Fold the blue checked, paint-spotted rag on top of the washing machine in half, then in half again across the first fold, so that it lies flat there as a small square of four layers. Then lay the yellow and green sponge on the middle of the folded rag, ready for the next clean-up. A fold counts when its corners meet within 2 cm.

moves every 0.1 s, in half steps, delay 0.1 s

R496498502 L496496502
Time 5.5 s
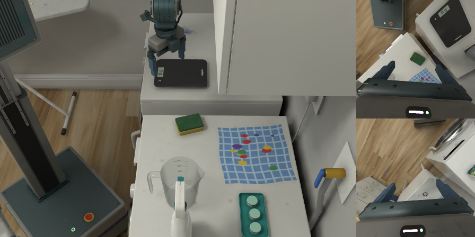C549 R424718312500600500573500568110e366696374 L489706487500600500573500568110e485598560

R498504501 L496502502e501498493
R498516501e502516499 L496516502e501512493
R497534499e502534499 L496536502e502528490
R497550499e502546499 L496550502e503540488
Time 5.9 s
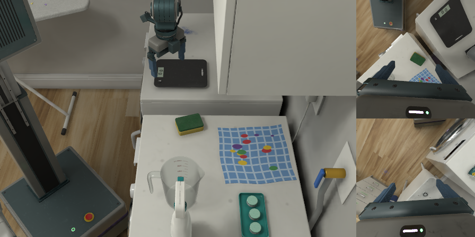C549 R424720313500600500573500568110e366698374 L489708487500600500573500568110e485599560

R497556499e500552500 L498556501e504544485
R497554499e502552499 L498550501e502546490
R496540502e503544497 L496538502e497544499
R496520502 Le498528501
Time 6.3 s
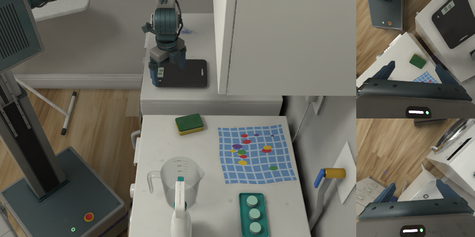C549 R424730312500600500573500568110e366707374 L489718487500600500573500568110e485607559

hold
hold
L496498502
hold
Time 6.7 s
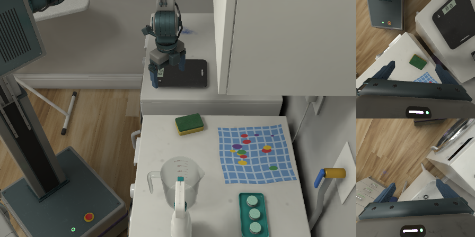C549 R424731313500600500573500568110e366710374 L489720487500600500573500568110e485612561

hold
hold
L501498502499500498500
L507498501497500497500
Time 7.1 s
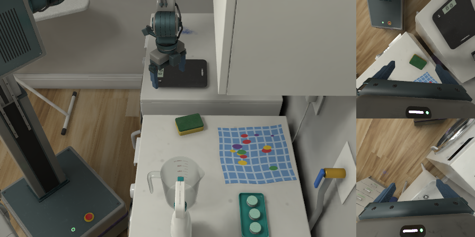C549 R424732312500600500573500568110e366710374 L489720487500600500573500568110e485611560

L518498501495502493500
L532500499492502492500
L546502500491502489500
L559504501487502486500
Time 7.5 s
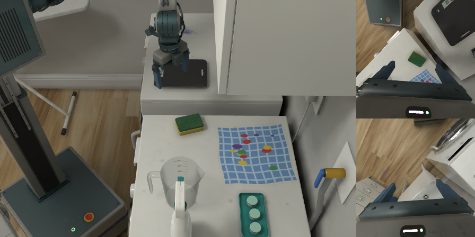C549 R424732312500600500573500568110e366710374 L492720487503600497574500568110e484615563

L567506504486502482500
L574508505485500480500
L577512508487500479500
L578518510489498479500e477602543
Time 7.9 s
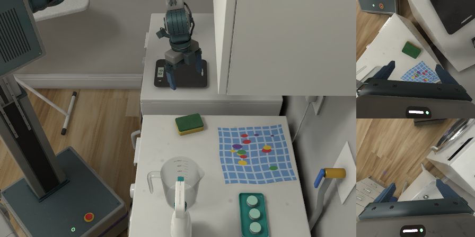C549 R424732313500600500573500568110e366710374 L506722487513598488574498567110e482630574

L578522510488496477500e476620534
L574528510491494478500
L568532512491494480500
R496498502 L559538512493494483500
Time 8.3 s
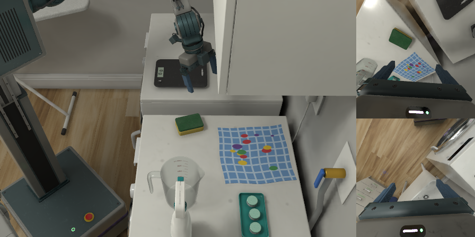C549 R424732312500600500573500568110e366710374 L519726488524595482573494569110e477651581

L552540510496494484500
L543542503496494486500
L533542501498494490500
L525540498499494492500
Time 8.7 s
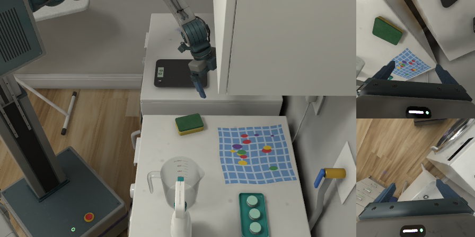C549 R424732313500600500573500568110e366710374 L530735489534592480569490572110e472672582

L518534497499494494500
L511528495500496496500
L507520495500498496500
L503510497
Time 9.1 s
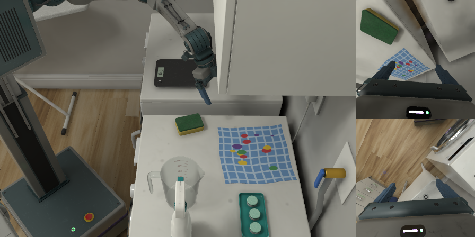C549 R424732312500600500573500568110e366710374 L533741488537591481567488574110e468688578

hold
hold
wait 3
L494494501
hold
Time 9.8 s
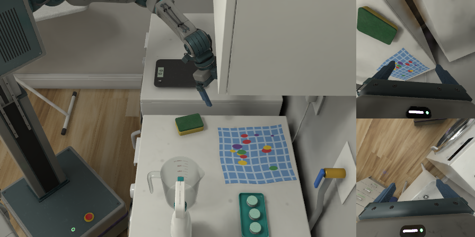C549 R424732312500600500573500568110e366710374 L534742488538590481566487574110e467691577

hold
hold
L505500481506510504495
L514506457511524506487
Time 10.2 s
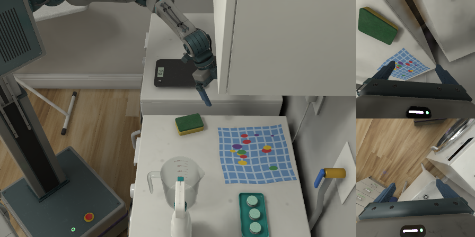C549 R424732312500600500573500568110e366710374 L534742488538590481567487573110e467691577

L523514427516540513500
L530518407520552516479
L531520395523558518500
L532518391525560518486
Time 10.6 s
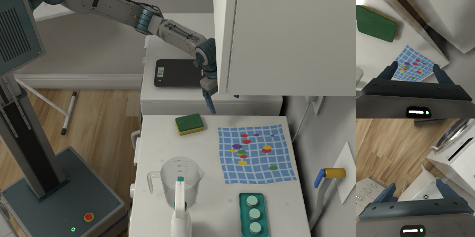C549 R424732313500600500573500568110e366710374 L538745475526595482583487554089e466710558

L533516393524562516500
L533516393524562516492
L532516397524560516500
L532516402524556516496
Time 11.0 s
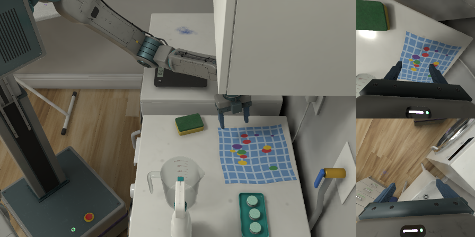C549 R424732312500600500573500568110e366710374 L545749456510599489598492517074e471719522

L526512419521548513500
L519508442515536509500
L511502469509520505500
hold
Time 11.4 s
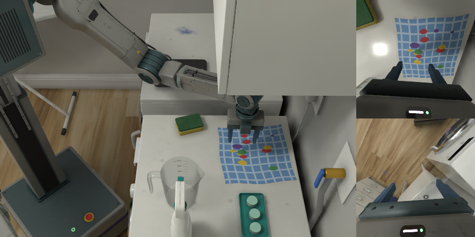C549 R424732312500600500573500568110e366710374 L549752442500600499599500489070e475713495

hold
hold
hold
hold
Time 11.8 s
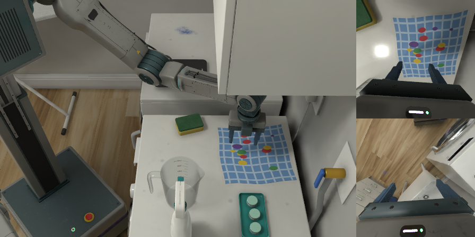C549 R424732313500600500573500568110e366710374 L550752442499600500599501487070e475711492

hold
L495524504
L492552508
L490578513
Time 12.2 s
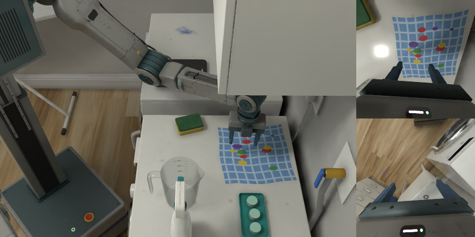C549 R424732312500600500573500568110e366710374 L550754442500600500599500487070e475711492

L490586513
L493580509
L493566505
L494544502
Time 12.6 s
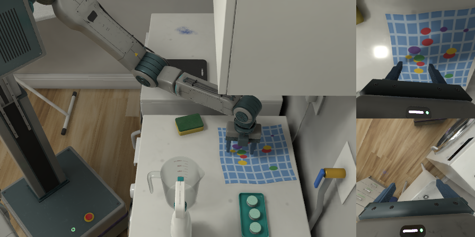C549 R424732312500600500573500568110e366710374 L549769444499600500599501487070e473714493

L496528502
hold
L496508502
hold
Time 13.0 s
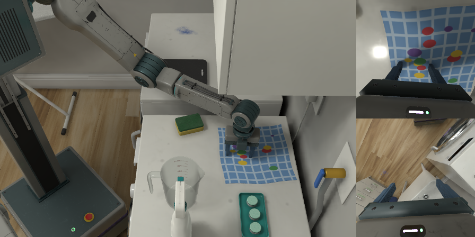C549 R423731312500600500573500568110e366710374 L549773444500600500599500487069e472715492

hold
hold
L482506493500488500500
L467506484500476500500
L452506475500464500500
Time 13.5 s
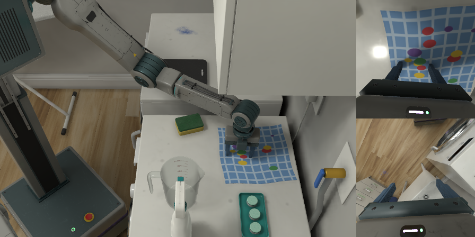C549 R424732312500600500573500568110e366710374 L548773444500600500599500489069e472715492

L447504473500460500500
L444504472500458500500
L446504471500458500500
L446502471500458500500
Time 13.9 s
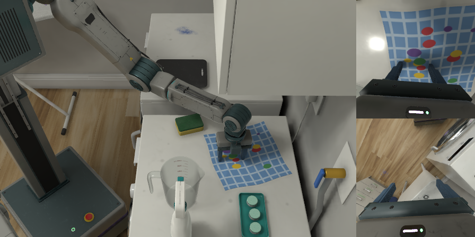C549 R424732312500600500573500568110e366710374 L542773440500600500600500508069e467720492

L449502472500458500500
L451500473500460500500
L456500478500464500500
L470500485500476500500
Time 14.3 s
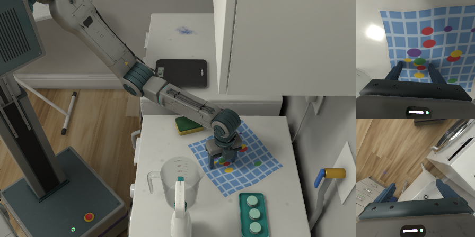C549 R424732312500600500573500568110e366710374 L532773434500600500593500536069e461724491

L484496494
L495474498
L500450496500502500500
L507442486500514500500
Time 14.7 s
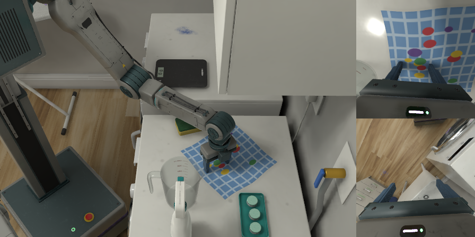C549 R424732312500600500573500568110e366710374 L528772432500600500589500545070e459726490

L510452478500526500500
L515468468500536500500
L518478462500540500500
L521486458500542500500
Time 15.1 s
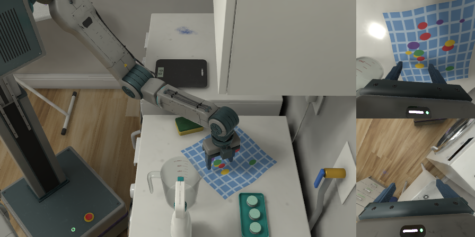C549 R424732312500600500573500568110e366710374 L530764429500600500594500533070e461722487

L521486458500544500500
L520486459499544498500
L517486462499544498500
L513486464499544498500
